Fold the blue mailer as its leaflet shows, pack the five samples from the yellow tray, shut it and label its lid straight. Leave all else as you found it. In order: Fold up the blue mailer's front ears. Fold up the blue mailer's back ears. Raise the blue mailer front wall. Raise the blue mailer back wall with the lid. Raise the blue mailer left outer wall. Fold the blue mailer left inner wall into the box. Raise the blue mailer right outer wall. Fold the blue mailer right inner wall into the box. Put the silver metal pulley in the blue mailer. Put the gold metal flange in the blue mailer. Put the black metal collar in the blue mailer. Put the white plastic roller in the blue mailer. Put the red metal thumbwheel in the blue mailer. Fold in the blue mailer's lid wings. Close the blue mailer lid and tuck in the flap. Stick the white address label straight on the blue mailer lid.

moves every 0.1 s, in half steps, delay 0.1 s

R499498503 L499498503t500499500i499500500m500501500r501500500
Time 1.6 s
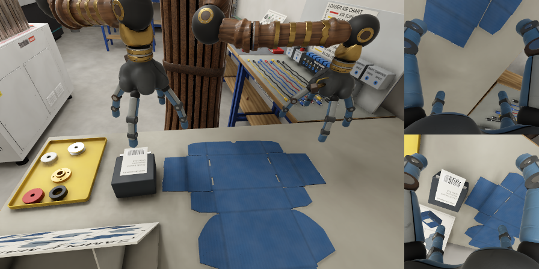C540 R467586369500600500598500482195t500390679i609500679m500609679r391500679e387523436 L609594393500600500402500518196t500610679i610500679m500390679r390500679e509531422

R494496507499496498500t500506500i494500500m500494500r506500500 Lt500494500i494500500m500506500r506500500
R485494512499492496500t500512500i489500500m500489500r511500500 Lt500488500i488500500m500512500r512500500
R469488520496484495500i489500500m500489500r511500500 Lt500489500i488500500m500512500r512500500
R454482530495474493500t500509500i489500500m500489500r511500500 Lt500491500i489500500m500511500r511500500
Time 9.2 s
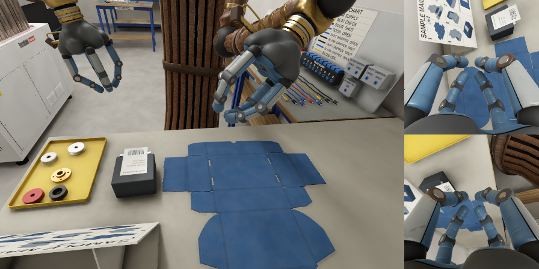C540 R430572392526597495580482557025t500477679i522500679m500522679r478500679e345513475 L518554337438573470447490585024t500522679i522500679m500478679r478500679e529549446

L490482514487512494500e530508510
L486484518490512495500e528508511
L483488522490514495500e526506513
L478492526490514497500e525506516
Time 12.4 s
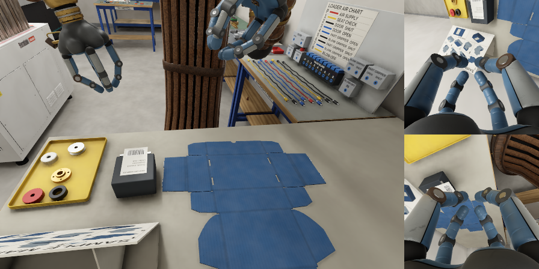C540 R430572392526597495580482557025t500477679i522500679m500522679r478500679e345513474 L515530361442573465544565562024t500522679i522500679m500478679r478500679e562553458

L517496517488516490500e525496503
L517496517487516488500e525496503
L516496520488516490500e526496505
L516498520489516489500e524496506
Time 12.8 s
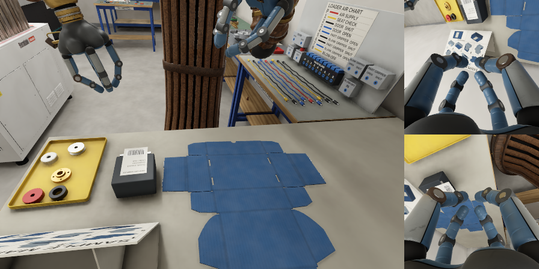C540 R430572392526597495580482557025t500477679i522500679m500522679r478500679e345513474 L518529365444575465557566549024t500522679i522500679m500478679r478500679e566552460

L517500521489516489500e524496506
L515500522489516489500e524496508
L515502522489516489500e523496510
L515502522492516490500e523496510
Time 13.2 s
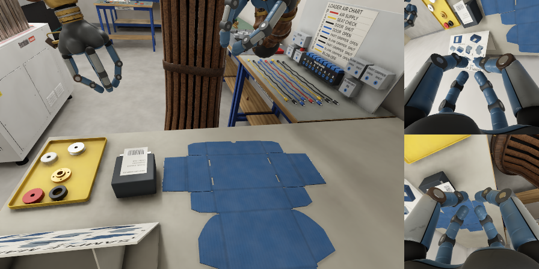C540 R430572392526597495580482557025t500477679i522500679m500522679r478500679e345513474 L522529369446576465568564536024t500522679i522500679m500478679r478500679e570552463

L513504523492516490500e523496510
L513504523492516490500e524496512
L514504525492516490500e525496514
L510506526492518490500e525496514
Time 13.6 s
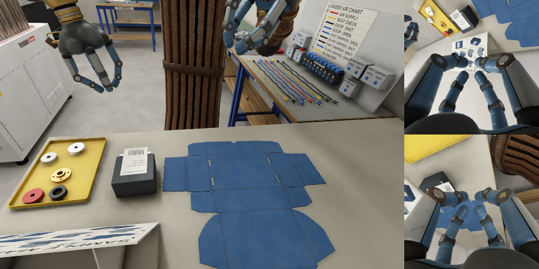C540 R430572392526597495580482557025t500477679i522500679m500522679r478500679e345513474 L524530373448578466576561523024t500522679i522500679m500478679r478500679e574552466

L508508527491520488500e528496513
L504512526491524488500e537492514
L497520527491532486500e554486512
L491526521491534486500e563480504
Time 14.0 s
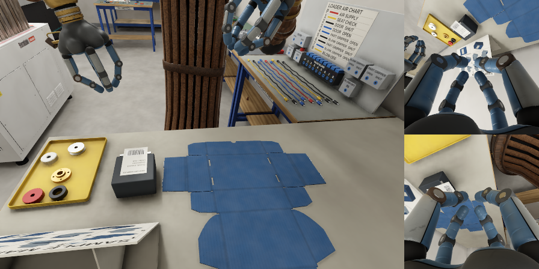C540 R430572392526597495580482557025t500477679i522500679m500522679r478500679e345513474 L525533379449580469583555505024t500522679i522500679m500478679r478500679e579551471

L487528516493532488500e564476495
L485528510496530491500e562472487
L483528506497528493500e558470482
L483528506497526493500e552470480
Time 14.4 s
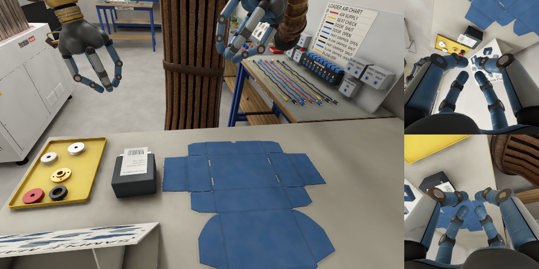C540 R430572392526597495580482557025t500477679i522500679m500522679r478500679e345513474 L522539382450584477587547482024t500522679i522500679m500478679r478500679e592546471

L485528506497524493500e549470477
L487526505498522494500e548468475
L491526504498520494500e545468472
L491526504500520494500e543468471
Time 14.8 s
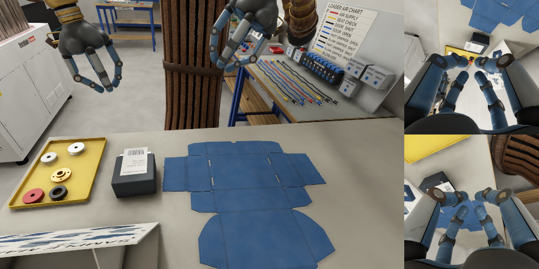C540 R430572392526597495580482557025t500477679i522500679m500522679r478500679e345513474 L518547383452587486584541464024t500522679i522500679m500478679r478500679e606538465

L493524503500520496500e540466470
L494524502499518496500e538464471
L496524501498518494500e535466469
L499524503498516494500e531466469
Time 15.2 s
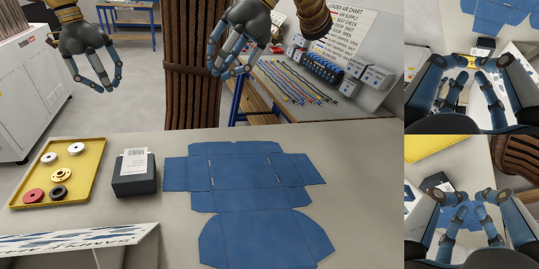C540 R430572392526597495580482557025t500477679i522500679m500522679r478500679e345513474 L517552383454588492580537453024t500522679i522500679m500478679r478500679e613532461

L499522503498516494500e529464470
L500522500500516496500e527464469
L501520502500514496500e524464467
L504520499498512494500e524464467
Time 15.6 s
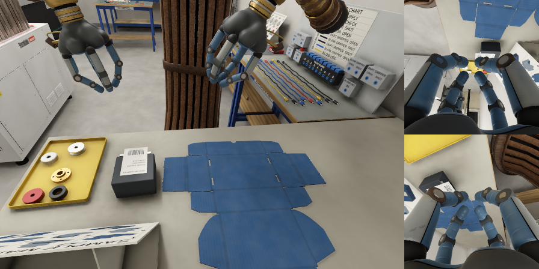C540 R430572392526597495580482557025t500477679i522500679m500522679r478500679e345513474 L517557383457590497575534443024t500522679i522500679m500478679r478500679e620524454

L504518499498514494500e522464468
L504518500499512496500e518466470
L506516498499512496500e518466470
L507516497499512496500e514466469
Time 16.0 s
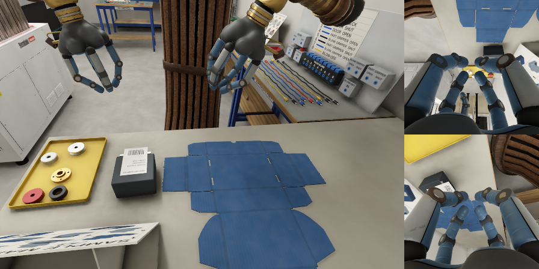C540 R430572392526597495580482557025t500477679i522500679m500522679r478500679e345513474 L518562382461592500571530436024t500522679i522500679m500478679r478500679e625516448

L507514497499510496500e512466470
L507514497498510494500e512466470
L507512497498510494500e508468469
L507512495500508496500e506470472
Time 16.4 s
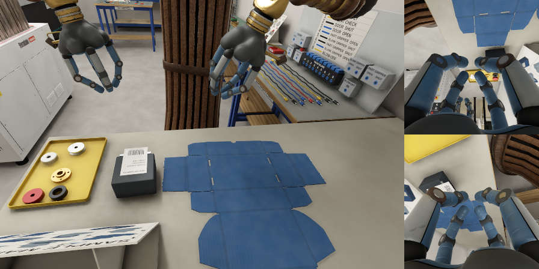C540 R430572392526597495580482557025t500477679i522500679m500522679r478500679e345513474 L520566381464593502566527430024t500522679i522500679m500478679r478500679e628509442

L509510495499508496500e507470474
L509508495499508496500e507470474
L509508495499506496500e505472474
L509508495499506496500e504474477
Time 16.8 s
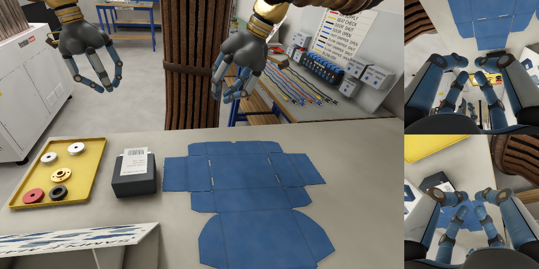C540 R430572392526597495580482557025t500477679i522500679m500522679r478500679e345513474 L522568379467594504562525426024t500522679i522500679m500478679r478500679e630502436

L509508495499508496500e504474477
L509506495499506496500e502476478
L507506495499504498500e501478480
L507504495499506498500e501478480
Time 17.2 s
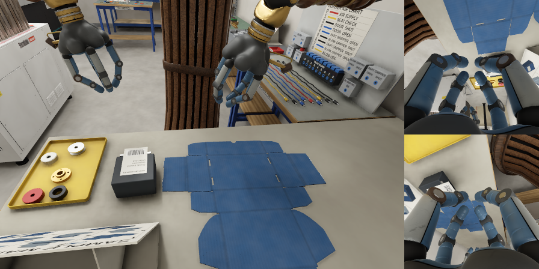C540 R430572392526597495580482557025t500477679i522500679m500522679r478500679e345513474 L524570378470595505560523423024t500522679i522500679m500478679r478500679e632496432

L509504495499506496500e499480481
L507502495497504497500e500480483
L505502496497504499500e501482485
L505502496499504498500e499486485
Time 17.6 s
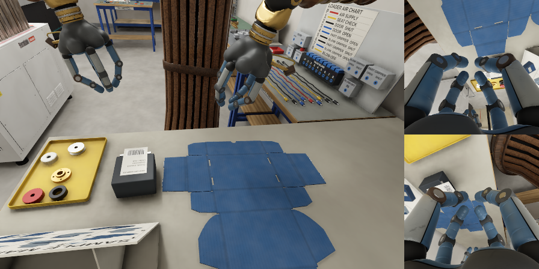C540 R430572392526597495580482557025t500477679i522500679m500522679r478500679e345513474 L525571376472596505557520420024t500522679i522500679m500478679r478500679e632491429

L505502496e497486486
L505502496499502498500e497488486
L504502499e498490488
L504500499499502498500
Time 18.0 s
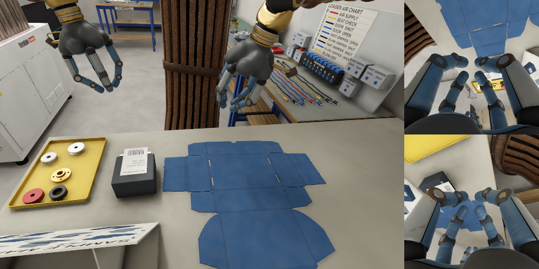C540 R430572392526597495580482557025t500477679i522500679m500522679r478500679e345513474 L526572375473596505555520419024t500522679i522500679m500478679r478500679e632488427

L504498499
L502498499497502499500
hold
L501500502e496492491
